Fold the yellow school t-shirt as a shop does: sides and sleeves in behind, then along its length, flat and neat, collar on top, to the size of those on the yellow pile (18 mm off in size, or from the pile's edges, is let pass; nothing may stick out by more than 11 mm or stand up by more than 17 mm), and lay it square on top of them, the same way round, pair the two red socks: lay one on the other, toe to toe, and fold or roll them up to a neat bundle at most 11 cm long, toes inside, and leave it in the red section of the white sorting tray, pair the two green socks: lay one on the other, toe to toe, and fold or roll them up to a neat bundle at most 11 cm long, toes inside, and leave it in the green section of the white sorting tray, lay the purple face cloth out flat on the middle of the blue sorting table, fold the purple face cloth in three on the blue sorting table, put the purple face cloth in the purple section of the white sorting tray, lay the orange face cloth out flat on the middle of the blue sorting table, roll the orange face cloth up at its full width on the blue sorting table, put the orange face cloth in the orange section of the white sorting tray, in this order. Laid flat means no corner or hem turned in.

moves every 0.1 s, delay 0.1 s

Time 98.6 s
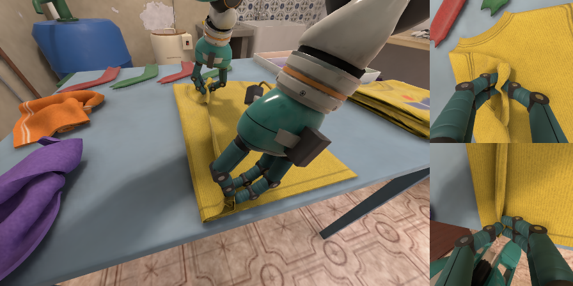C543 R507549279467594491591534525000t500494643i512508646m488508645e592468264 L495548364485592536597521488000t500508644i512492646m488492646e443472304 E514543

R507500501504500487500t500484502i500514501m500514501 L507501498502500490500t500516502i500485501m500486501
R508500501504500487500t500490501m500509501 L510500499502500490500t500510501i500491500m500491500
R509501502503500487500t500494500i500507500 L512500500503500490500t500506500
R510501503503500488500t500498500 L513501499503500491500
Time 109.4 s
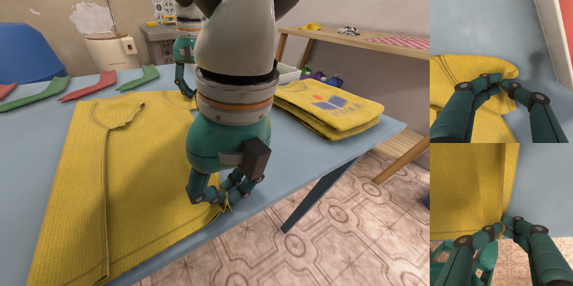C543 R503552279499600500590500544000t500494642i512508645m488508645e571462273 L483551364498600501600502495000t500507643i512493645m488493645e440476304 E514543

R498495499501500497500m500493497 L497485497500495497500t500492497
R498495499 L496487496500495498500i500507497
R498495499501500498500 L495488497500495499500m500507497
R498496499 L493488497500495499500t500491496
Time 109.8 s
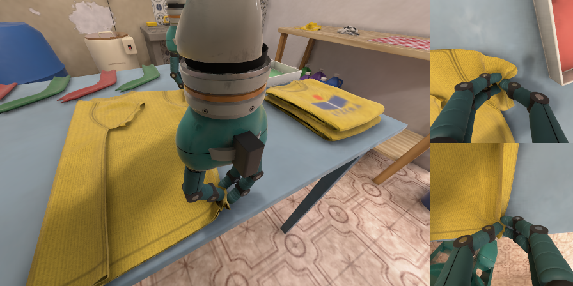C543 R502549278503600502590497544000t500494642i512508645m488508645e568460274 L481544363503600501600497502000t500506643i512493645m488493645e433472304 E514543

R498497498501500498500 L492488496500495498500i500508497
R498497498501500498500 L491488496500494498500
R497496498501500498500 L492488496500494498500
R497496498500500498500 L491489496500495498500m500508497
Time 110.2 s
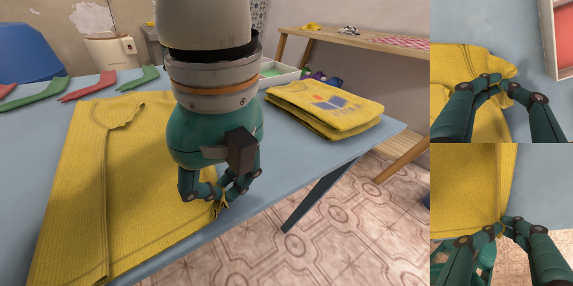C543 R502548278506600503590493544000t500494642i512508645m488508645e566458274 L478539361505600502599495511000t500506643i512493645m488493645e426469304 E514543

R497496498500500498500 L490489495500495499500
R496496498501500498500 L488490494500495499500
R495496497501500498500 L488490494500495498500
R495496497501500498500 L487492493500495498500
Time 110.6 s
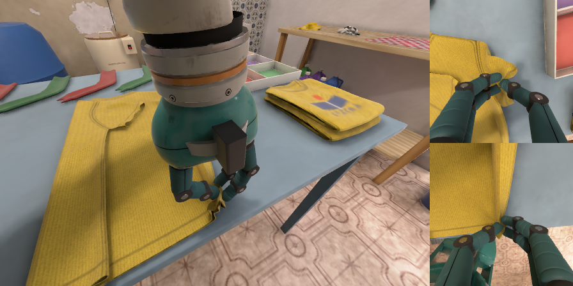C543 R500546277509600504589490544000t500494642i512508645m488508645e563457274 L474534360507600503598493517000t500506643i512493645m488493645e420467303 E514543

R496497498501500498500 L487493493500495498500
R496497498 L487494493500494498500
R495497497501500499500 L487494493500494498500
R495497498501500498500 L486493493500495499500
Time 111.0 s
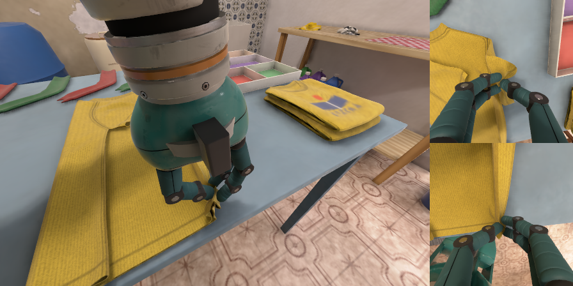C543 R498544276511599506589487544000t500494642i512508645m488508645e559455275 L468531356510599505596489526000t500506643i512493645m488493645e409464300 E514543

R495498498501500498500 L485494493500495499500
R495498497501500498500 L484495492499495498500
R494499497501500498500 L484496492499495498500
R494499497501500498500 L483497492500495498500
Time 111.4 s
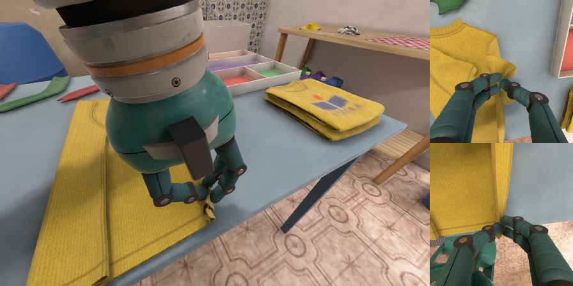C543 R496543275514599507589484543000t500494642i512508645m488508645e555455275 L462528353512599505593487533000t500506643i512493645m488493645e401462297 E514543

R494499497501500498500 L482499491500495498500
R495499497501500498500 L482499491500495498500
R495499497500500498500 L483499492500495498500
R495500497500500498500 L485500493500495498500
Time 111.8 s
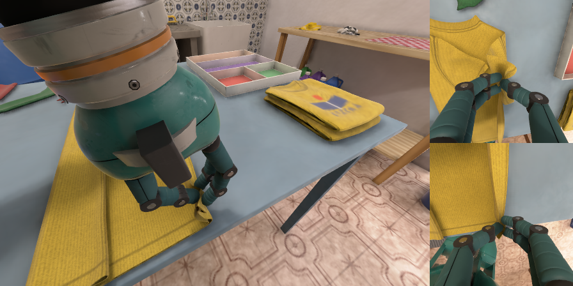C543 R494543274517598509588481543000t500494642i512508645m488508645e551454275 L454527350514599507590485540000t500506643i512493645m488493645e393461292 E514543

R495500497501500498500 L485502492499495498500
R495501497501500498500 L485503492499494499500
R495501498501500498500 L484503493500494499500
R495501498501500498500m500492497 L485504493500495498500
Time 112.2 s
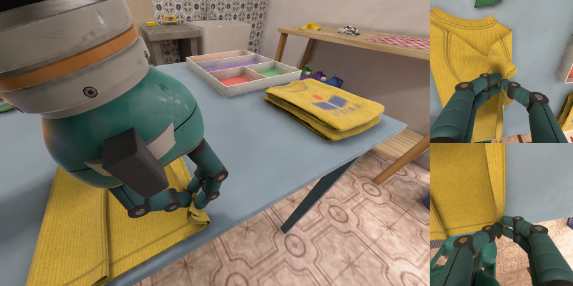C543 R491543273520597510588478543000t500494642i512508645m488508645e547454275 L448528346516598507586483548000t500506643i512493645m488493645e387460288 E514543

R494502498501500498500 L485504492500495498500
R495502498501500498500 L485506492500495498500
R496502497501500498500 L486506494500495498500
R496503497 L488507494499495498500
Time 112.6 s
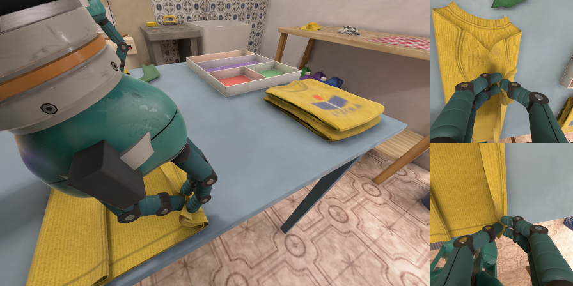C543 R489543272523597511587474543000t500494642i512508645m488508645e542455275 L441530343518598509582480554000t500506643i512493645m488493645e381459283 E514543

R496503498501500499500 L489507493499495498500
R496503499501500498500 L488509493500495498500
R496503499501500498500 L489509493500495498500
R496504498501500498500 L490510494500495498500
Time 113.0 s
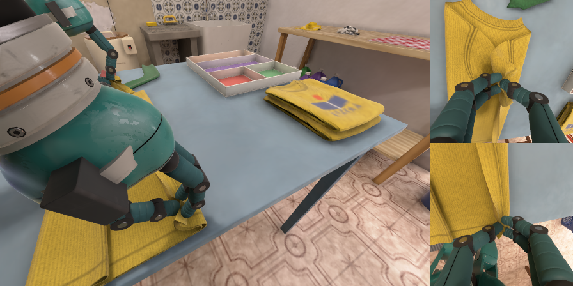C543 R488545271526596512586472542000t500494642i512508645m488508645e539456274 L436533340520597510577478560000t500506643i512493645m488493645e377459279 E514543

R496504498501500498500 L492510496500495498500
R497504499501500498500 L493511496499495498500
R498504499501500498500 L493511497499495498500
R499505499501500498500 L494513497499495498500
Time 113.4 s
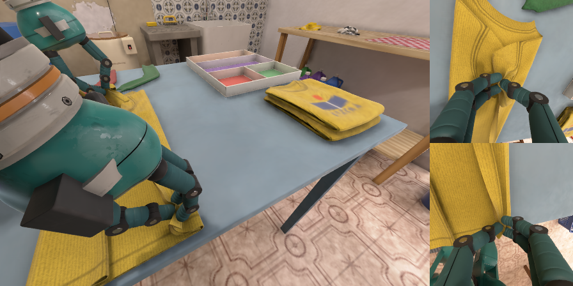C543 R486546270528595514585468542000t500494642i512508645m488508645e535457274 L433538339522597511571476566000t500506643i512493645m488493645e375460276 E514543

R498505499501500498500 L495514497500495498500
R498505499 L495515497500494498500
R498504499501500499500 L495514498500494498500
R499504499501500498500 L496514499499495498500
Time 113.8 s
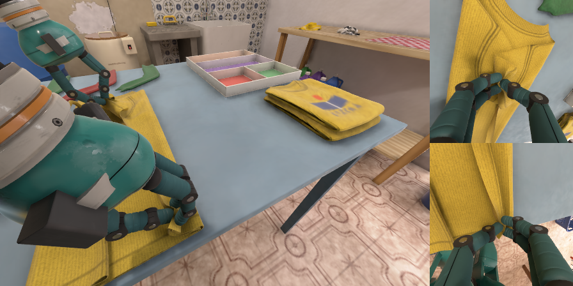C543 R486548270531594515584466541000t500494642i512508645m488508645e532458273 L431544337524596512565474572000t500506643i512493645m488493645e373462275 E514543

R499504499501500498500 L498513500499496498500
L499509500500497498500
R500501500 L500504500
L500500500500500500500
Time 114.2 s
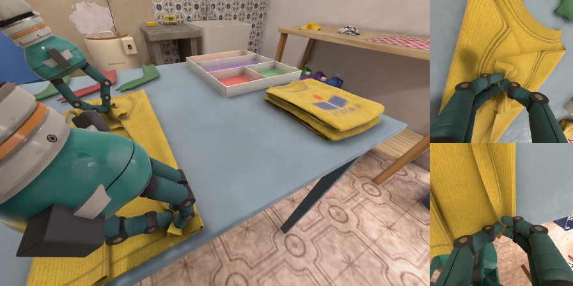C543 R485549270533593516584464541000t500494642i512508645m488508645e531459273 L430548337526596513560473575000t500506643i512493645m488493645e373463274 E514543

hold
hold
R501500500498500504500t500507497 L501500501498500504500
R501499500496500508500t500503499i500496498m500496498 L501500501496500508500t500495497i500504498m500504498
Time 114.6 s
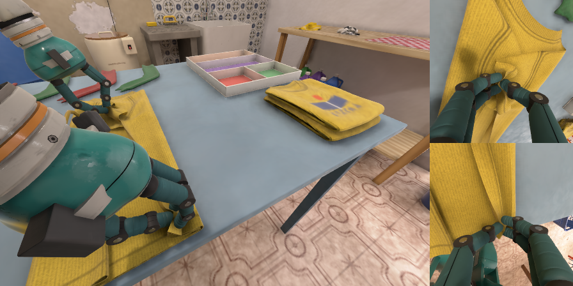C543 R485550270531594515584466541000t500494642i512508645m488508645e532459273 L430548337524596512561476575000t500506643i512493645m488493645e374464275 E514543

R500498500495500510500t500492502i500506501m500506501 L500500499496500509500t500508501i500493501m500493501
R497498499495499510500t500490502i500507501m500507501 L497500496496500509500t500508502
R494498497495500510500t500483502i500515501m500514501 L493500492495500509500t500517502i500485501m500484501
R492498496495500510500t500488502i500511501m500511501 L491500491495500509500i500489501m500488501
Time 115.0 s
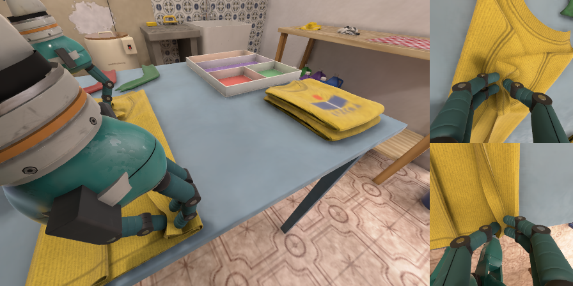C543 R484549269517598508588482543014t500484645i512515646m488515646e541460275 L428548336511599505563489577012t500515645i512486646m488486646e377464279 E514543

R491498495495500511500 L490501489496500509500t500508501m500492501
R490498495495500510500m500503500 L489501489496500508500
R488499494497500506500 L488500489497500505500e498493498
R487500494 L488499490499500502500
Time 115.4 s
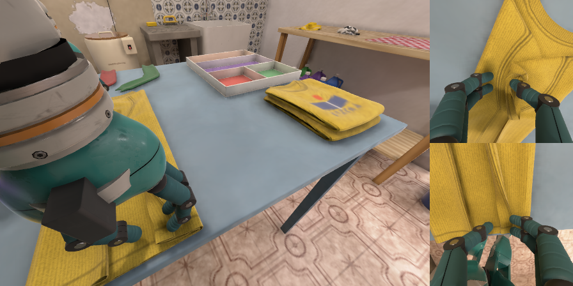C543 R479548267503600502590496544028t500477646i512522647m488522646e546462275 L423548331500600500564500577028t500523646i512478647m488478647e377462279 E514543

R487500493 L488499490
R489498494500500500500 L489499490
R491495495 L489499489
R493491497t500496500i500504500m500504500 L489497488t500503500i500496500m500497500
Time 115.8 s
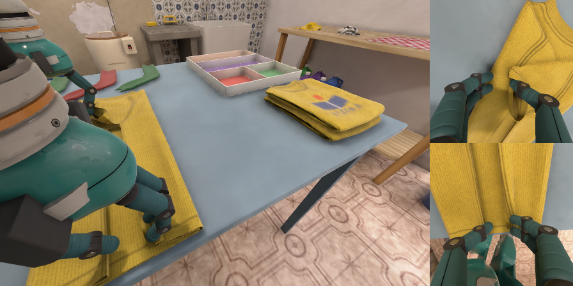C543 R474547264503600502590496544028t500477646i512522647m488522646e542462275 L418548326500600500564500577028t500523646i512478647m488478647e373459275 E514543

R495485498 L491490488t500504500m500496500
R499480499 L495482488
R506474502 L500473487i500498500
R512469507 L503465486
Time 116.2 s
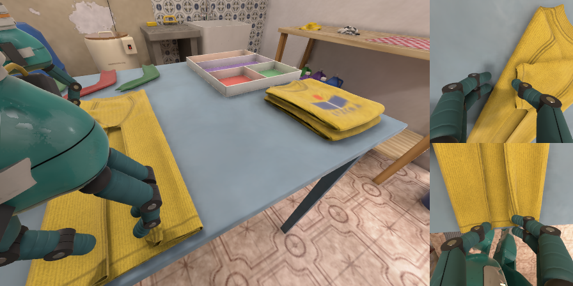C543 R474539264503600502590496544036t500473646i512526647m488526646e543457275 L416540321500600500564500577035t500527646i512475647m488474647e370454269 E514543

R517466510 L504460489
R520468510 L503461493
R514481506 L502476497
R505494502 L501492499
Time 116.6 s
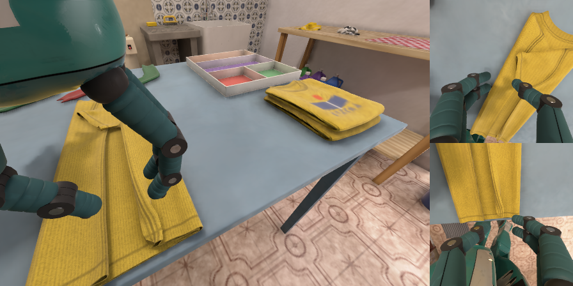C543 R481526268503600502590497544036t500473646i512526647m488526646e551450275 L417526318500600501564500577036t500527646i512474647m488474647e368448265 E514543

L500500500
hold
hold
R500500500
B498499503
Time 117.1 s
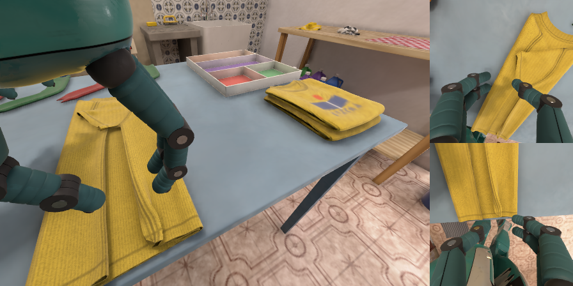C543 R481526268503600502590496544036t500473646i512526647m488526646e551450275 L417525318500600500564500577036t500527646i512474647m488474647e368448265 E514543

B493497511
B486493523
B478488536
B471483547
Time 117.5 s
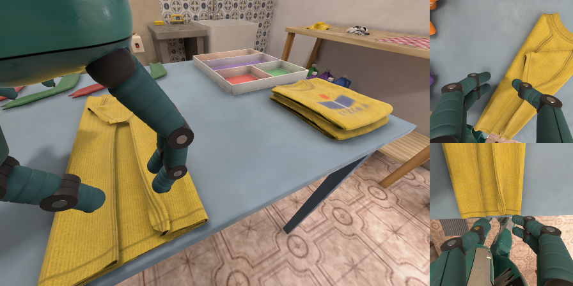C543 R481526268503600502590496544036t500473646i512526647m488526646e552450274 L417526318500600500564500577036t500527646i512474647m488474647e368447264 E514543

B466480557
B461478564
B458475570
B455473575
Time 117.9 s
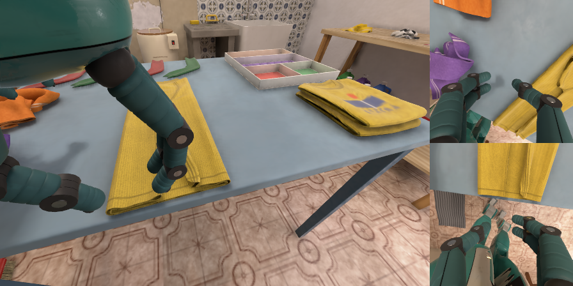C543 R481526268503600502590496544036t500473646i512526647m488526646e552450274 L417526318500600500564500577036t500527646i512474647m488474647e368448264 E514543

B454472578
B454472579
B456473575
B457474572
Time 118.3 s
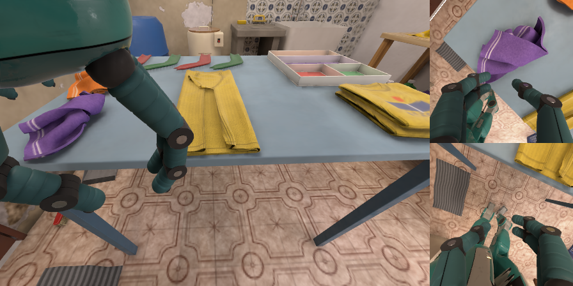C543 R481526268503600502590496544036t500473646i512526647m488526646e551450275 L417526318500600500564500577036t500527646i512474647m488474647e368448265 E514543

B460476567
B465479559
B470483550
B477487539
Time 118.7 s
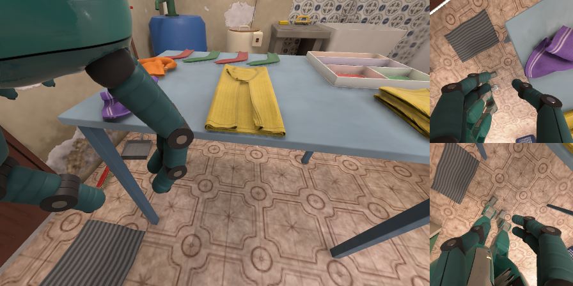C543 R481526268503600502590496544036t500473646i512526647m488526646e551450275 L417525318500600500564500577036t500527646i512474647m488474647e368448265 E514543

B484491528
B491495516
hold
hold
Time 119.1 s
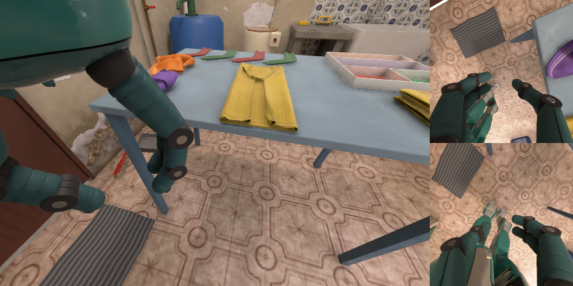C543 R481526268503600502590496544036t500473646i512526647m488526646e551450275 L417525318500600500564500577036t500527646i512474647m488474647e368448265 E514543

hold
hold
hold
hold
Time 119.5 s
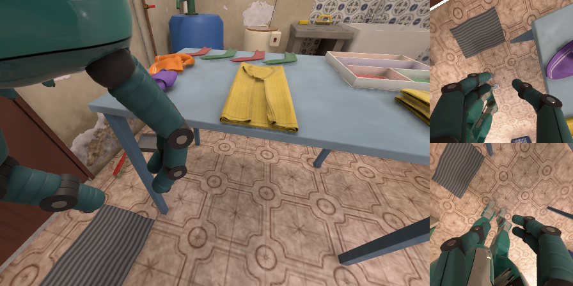C543 R481526268503600502590496544036t500473646i512526647m488526646e551450275 L417526318500600500564500577036t500527646i512474647m488474647e368448265 E514543

hold
hold
E494494
E475475
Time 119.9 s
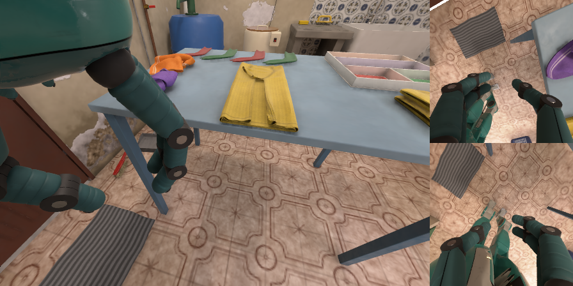C543 R481526268503600502589496545036t500473646i512526647m488526646e551450275 L417526317500600500564500577036t500527646i512474647m488474647e368448264 E514543

E453452
E442441
E452452
hold
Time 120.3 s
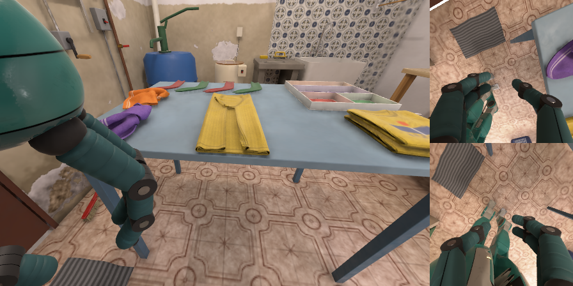C531 R474531261503600503579496562036t500473646i512526647m488526646e541454282 L401530297500600500547500588036t500527646i512474647m488474647e364452235 E502531

hold
hold
hold
hold
hold
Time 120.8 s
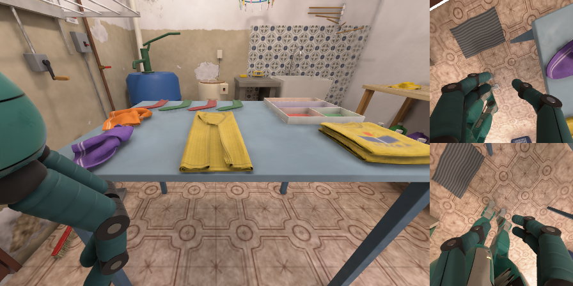C528 R472532260503600503576496565036t500473646i512526647m488526646e538455284 L398531292500600500543500590036t500527646i512474647m488474647e363453229 E500529

R507500504501503501500t500499500i500501500m500501500 L505500504501499500500t500501500i500499500m500499500
R515500509501507502500t500498500i500502500m500502500 L510500509502499500500t500502500i500498500m500498500
R523500516501511504500 L518501515503498499500
R527499520502514505500 L522501519504497499500
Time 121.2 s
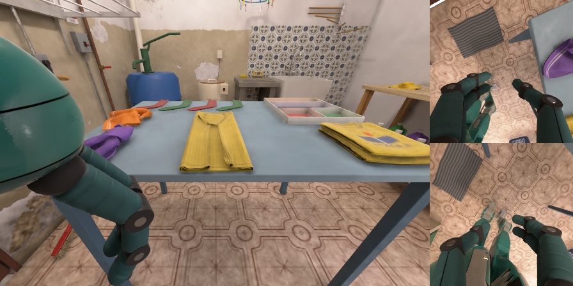C528 R478532263500600504582498558039t500472646i512527647m488528646e546455285 L402531296501600503541497591039t500528646i512473647m488473647e364455232 E500529

R528501521503515505500 L524502520505497499500
R528502520503515505500 L524502518505497499500
R527503519502515506500 L523502517504497499500
R526502518502515505500 L523500517504497499500
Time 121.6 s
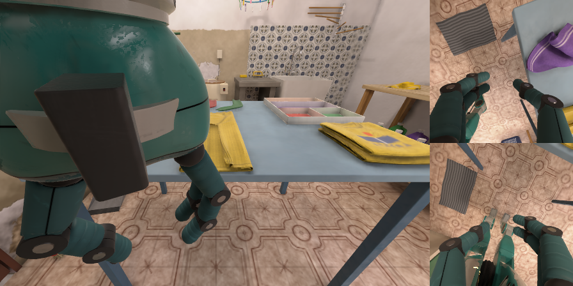C528 R490532272493599509592504538040t500471646i512528647m488528646e564455286 L412532304502600509537491593040t500529646i512472647m488472647e367459240 E500529

R523501518502515505500 L524501517505498499500
R521500518503515505500 L524502516505498499500
R520500517503515505500 L522502516505497499500
R520501516502515505500 L521501516505497499500
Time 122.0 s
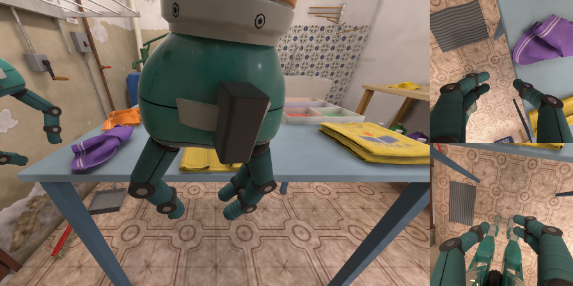C528 R499533280488598515598510517040t500471646i512528647m488528646e577456284 L422533311503599516533484593040t500529646i512472647m488472647e370462248 E500529

R520501516502515506500 L522502514504497499500
R519500517503515505500 L522502513504497499500
R518500518503515505500 L522503512505497499500e510504514
R516502517502515505500 L522503512505497499500
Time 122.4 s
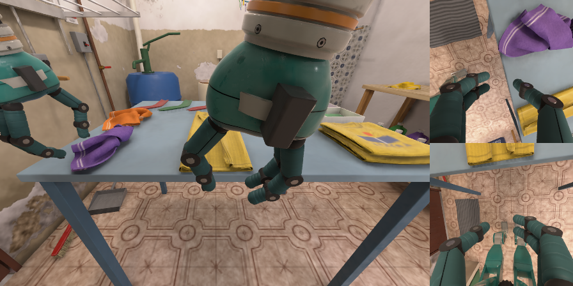C528 R507533287484596521598518495040t500471646i512528647m488528646e589458281 L432534317503597522529478593040t500529646i512472647m488472647e375465255 E500529

R514503516502515505500 L522504511505497499500
R513503515503515505500e515503494 L521505510504497499500
R511502516503515506500e513502494 L520504508504497499500
R509502516503515506500e512505495 L519503507505498499500
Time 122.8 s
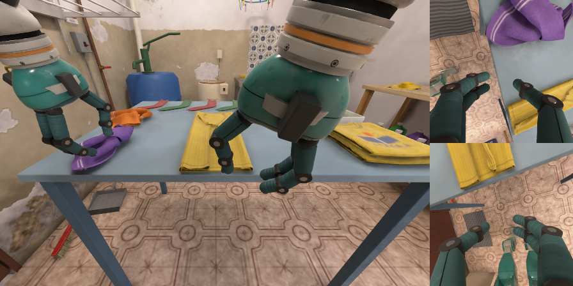C528 R513534294482594529593526474040t500471646i512528647m488528646e596459277 L441535322503596529524471593040t500529646i512472647m488472647e380468260 E500529

R508502516503515505500 L520503505505498499500
R506502515503515505500 L521504504505497499500
R504502516502515505500 L520504503505497499500
R503503516502515505500 L519505502504497499500
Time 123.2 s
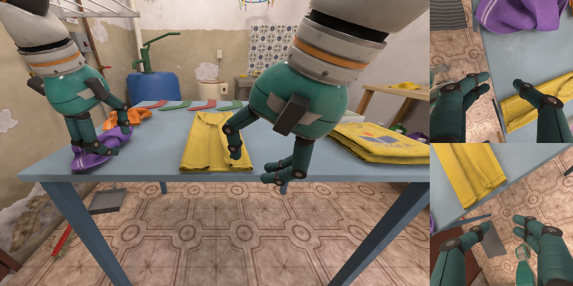C528 R516535301482591536583534455040t500471646i512528647m488528646e598462276 L450537324503593536520464591040t500529646i512472647m488472647e384472265 E500529

R503503516503515506500 L519504502504497498500
R504503516503515506500 L519504502505497498500
R504503517503515505500 L520503502505497499500
R503504517503515505500 L521503501504497499500
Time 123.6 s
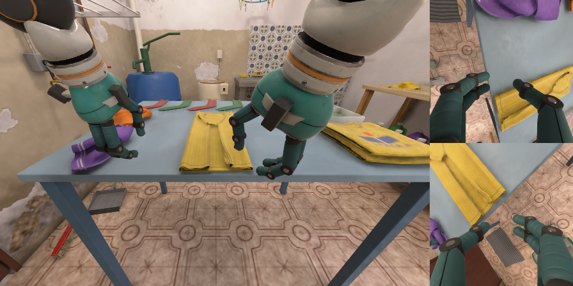C528 R517536308483588544567542440040t500471646i512528647m488528646e599467276 L458538325504591542515458589040t500529646i512472647m488472647e389475269 E500529

R502504517502515505500e497507502 L520502501504497499500
R502505517502515505500e496507502 L519503501505497499500e513505509
R501505517503515505500 L518503501505497499500
R502506515503515506500 L518504501504498499500
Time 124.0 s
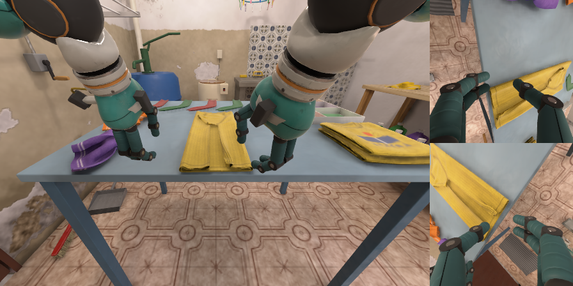C528 R518538316487586550549549428040t500471646i512528647m488528646e598471277 L466539325503588548510452587040t500529646i512472647m488472647e394478273 E500529

R502507514503515506500 L518506501504497499500
R501507513503515505500 L517506501505497499500
R500508512502515505500 L516506501505497499500
R500508511502515505500 L516507501504497499500
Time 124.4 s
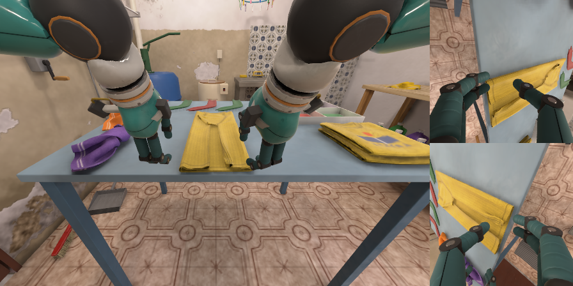C528 R519541322492583555527555421040t500471646i512528647m488528646e595477278 L474542326502584554506446584040t500529646i512472647m488472647e401483276 E500529

R501509509503515505500 L515508501504497499500
R500511507503515505500 L515509500505498499500
R499513505503514505500e492513502 L515510499504498499500
R498513502502511504500 L514511498503498500500
